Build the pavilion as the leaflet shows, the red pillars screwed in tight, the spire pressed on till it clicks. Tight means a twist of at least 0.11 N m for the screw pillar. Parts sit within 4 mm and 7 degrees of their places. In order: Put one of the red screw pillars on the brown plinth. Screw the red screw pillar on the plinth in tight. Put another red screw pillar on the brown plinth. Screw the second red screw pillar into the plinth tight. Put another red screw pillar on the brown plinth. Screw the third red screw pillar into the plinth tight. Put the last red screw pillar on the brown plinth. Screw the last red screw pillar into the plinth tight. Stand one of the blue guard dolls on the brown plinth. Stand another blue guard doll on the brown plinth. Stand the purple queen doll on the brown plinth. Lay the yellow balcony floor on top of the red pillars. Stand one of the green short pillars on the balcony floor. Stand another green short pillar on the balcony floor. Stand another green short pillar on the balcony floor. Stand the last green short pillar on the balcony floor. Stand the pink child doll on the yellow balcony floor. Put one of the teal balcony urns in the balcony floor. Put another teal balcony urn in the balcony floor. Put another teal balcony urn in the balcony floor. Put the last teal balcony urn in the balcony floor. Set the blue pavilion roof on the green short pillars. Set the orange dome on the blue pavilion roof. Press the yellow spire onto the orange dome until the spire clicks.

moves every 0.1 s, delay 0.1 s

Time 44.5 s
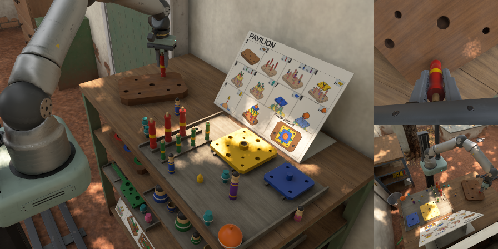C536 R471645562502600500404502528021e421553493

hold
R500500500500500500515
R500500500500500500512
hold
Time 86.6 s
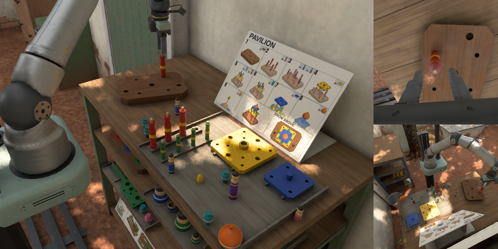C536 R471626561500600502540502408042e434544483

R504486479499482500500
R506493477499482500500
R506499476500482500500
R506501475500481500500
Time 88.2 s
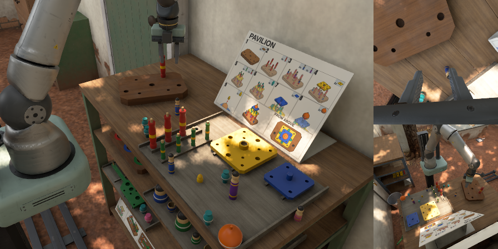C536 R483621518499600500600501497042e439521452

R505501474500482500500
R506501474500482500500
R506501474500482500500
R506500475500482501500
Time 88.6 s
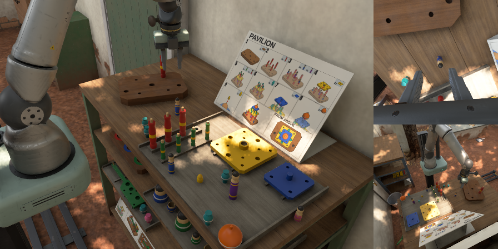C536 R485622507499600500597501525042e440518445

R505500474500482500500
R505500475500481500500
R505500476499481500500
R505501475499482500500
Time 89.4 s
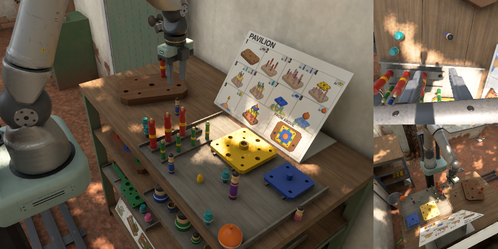C536 R490623485499600499568502573042e438513432

R506501474500482500500
R506500475500482500500
R506500475500481500500
R505503475500481500500
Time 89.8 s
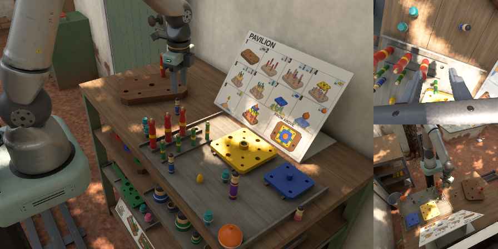C536 R493623474499600499545501589042e437512426

R504512478500483500500
R504522481499485500500
R503533488499489500500
R501539495500494500500
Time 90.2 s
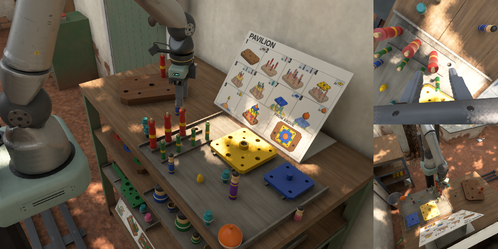C536 R495630465500600498522502598042e439512423

R501536499500497500500
R501530500
R501523500500499500500
R500516500
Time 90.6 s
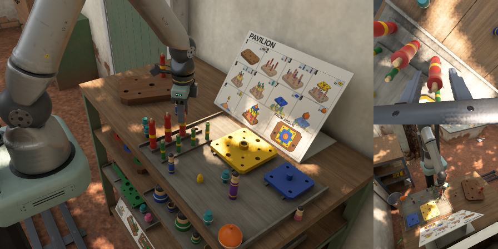C536 R495645465499600498517502598042e450517425

R500508499
hold
R500500500
hold
R500500500500500500460
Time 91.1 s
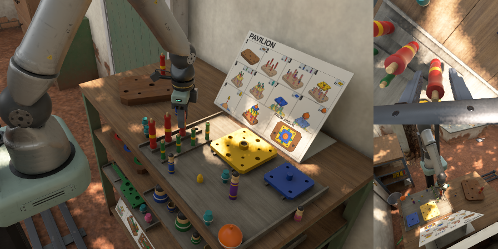C536 R495648464499600498517502599042e452519426

R500499500500500500460
R500499500500500500460
R500500500
hold
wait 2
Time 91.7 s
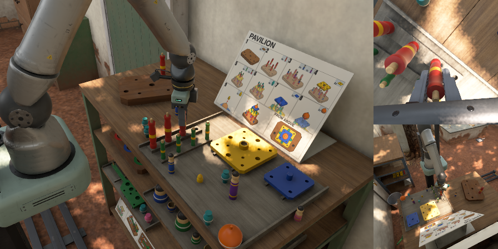C536 R495648464499600498517502599021e452519426

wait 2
R500494500500499500500
R499487499
R499479500500498500500
R499472501500497500500
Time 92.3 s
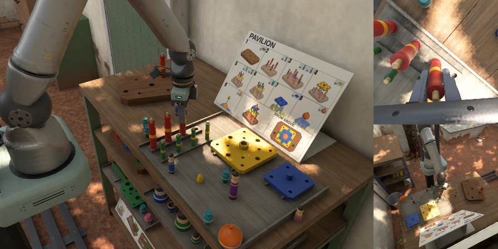C536 R495644464499600498516502599021e450518425

R499463501500496500500
R498458502500496500500
R495460509500492500500
R491467518500488500500
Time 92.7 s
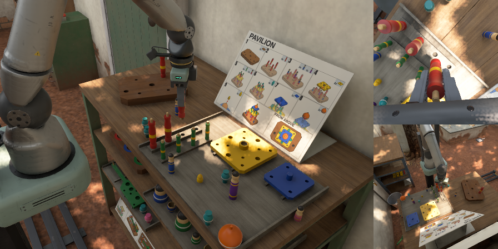C536 R494628465500600498509502600021e440513422

R486480527500485501500
R482492533500484501500
R482499535500483500500
R482500535500483500500
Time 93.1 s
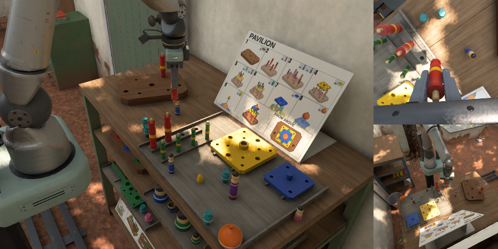C536 R488620477500600498486502599021e435511423

R483501534500483500500
R483502534500484500500
R481502535501484500500
R480501537501483500500
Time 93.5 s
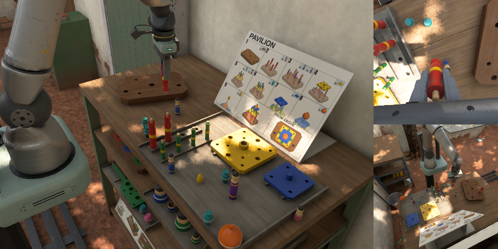C536 R479621492501600498461502592021e438512428

R479500537500483500500
R480500537500483500500
R480500536501484500500
R480501536501484500500
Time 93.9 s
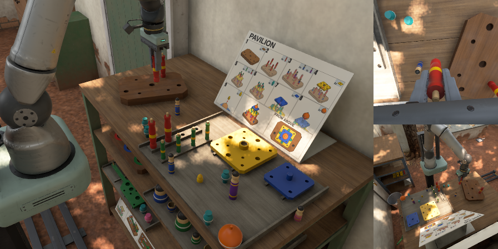C536 R470621509501600498439502579021e441515435

R481500535500483500500
R482499535500483500500
R482499535500483500500
R481500536500483500500
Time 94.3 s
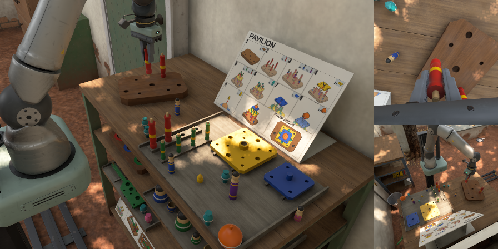C536 R461621524501600499421502561021e445520444

R480500537501484500500
R480499537501484500500
R481499536500483500500
R481501536500483500500
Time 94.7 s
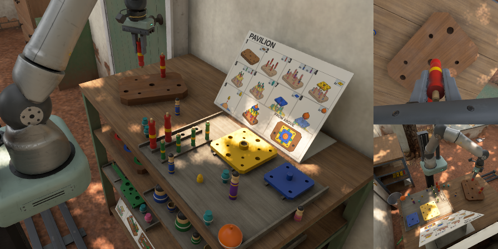C536 R452620540502600499408502539021e447526454

R481507535500483500500
R482514531500485500500
R490521519501490500500
R497525507501494500500
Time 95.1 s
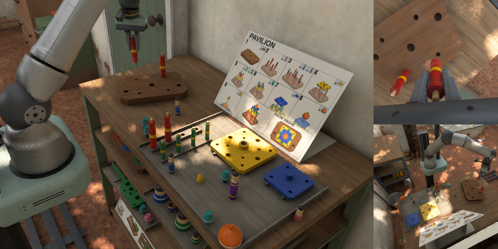C536 R444625554502600499401502516021e448536467

R500522501501497500500
R500515501500498500500
R500507501
hold
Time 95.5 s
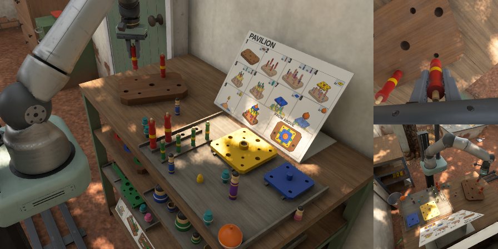C536 R444633555502600500401502511021e449540471

hold
hold
R500502500
R500506500
R499510499
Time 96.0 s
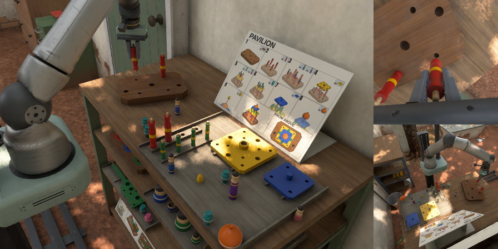C536 R444634555502600500401502511021e449541471

R499512499
R499512499
R499512499
R499510499
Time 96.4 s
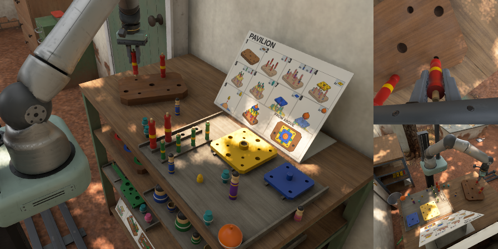C536 R444639554502600500401502511021e450542472

R500507500
R500504500
hold
hold
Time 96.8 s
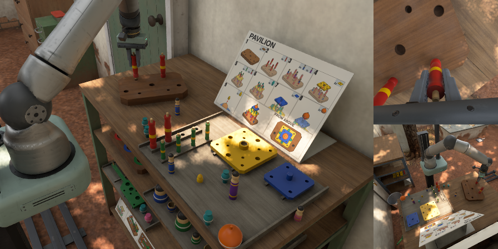C536 R444642554502600500401502511021e450543473

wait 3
R500501501
R500502501
R500502500
R500502500
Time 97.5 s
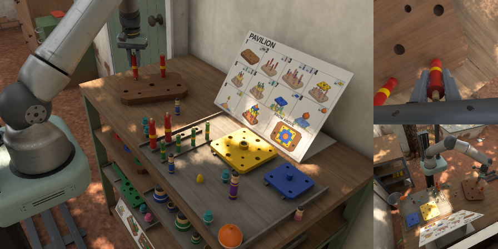C536 R443642555502600500401502511021e450544473

R500502500
R500502500
hold
R500501500
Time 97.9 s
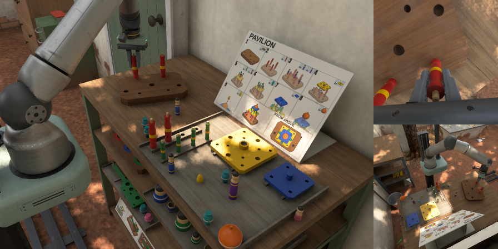C536 R443643555502600500401502511021e451544473

hold
hold
R500500500500507500500
R500500501500514500500
R500500501500521500500
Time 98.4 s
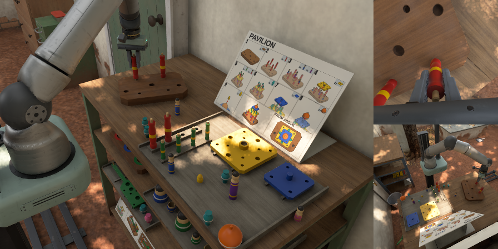C536 R443643555502600499401502516021e450544474

R500500500501528500500
R500500500500537500500
R500500501500543500500
R500500501500545499500
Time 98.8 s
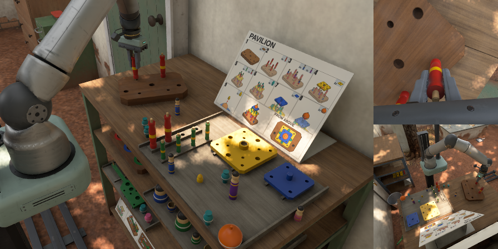C536 R444643555501600499416502555021e447542475

R501500501500545500500
R501500501500545500500
R501501500500545499500
R500501500500545499500
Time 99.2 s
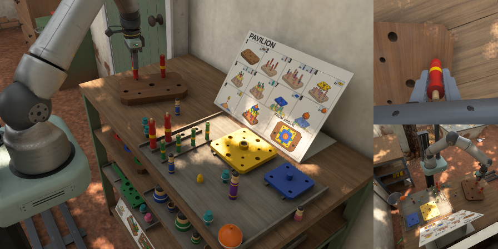C536 R444643554500600498470502595021e441540476

R500501500500546500500
R500501500500546500500
R500501500500545499500
R500501500500545500500
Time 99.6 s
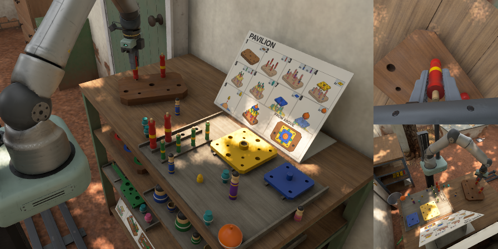C536 R444643554499600499539502592021e435538477

R500501500500545500500
R500501500500545500500
R500501500500546500500
R501501501500546500500
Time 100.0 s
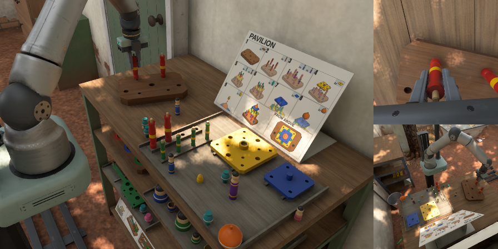C536 R444643554498600500589502546021e429537479

R501501501500545500500
R501501501500545500500
R501501501500545500500e484501506
R500501501500545500500
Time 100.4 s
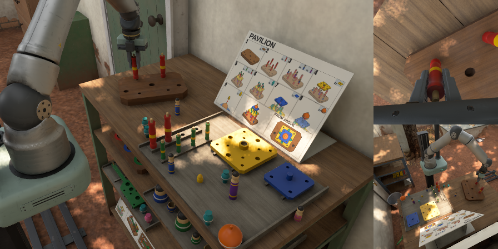C536 R444644554498600501598502479021e423536481

R500501501500546500500
R500501501500546500500
R500501500500545500500
R500501500500545500500
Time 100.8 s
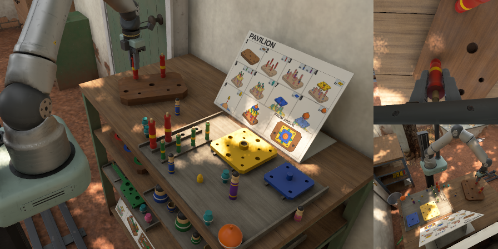C536 R443644554499600501561502421021e417537483

R500501501500545500500
R500501501500545500500
R500501501500545500500
R501501501500545500500
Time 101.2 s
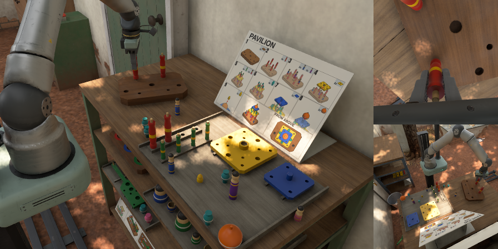C536 R443644554500600502497502400021e411538484

R501501502500545500500
R501501501500546500500
R501501501501546500500
R501501501501545500500
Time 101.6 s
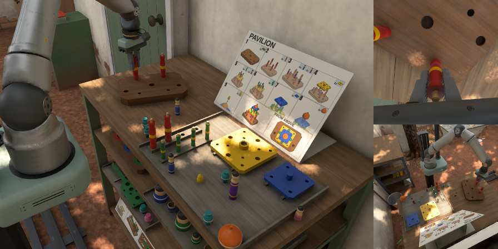C536 R443644555501600501434501425021e405540486

R501501501500545500500
R501501501500546500500e484508506
R501501501500544500500
R501501500500539500500
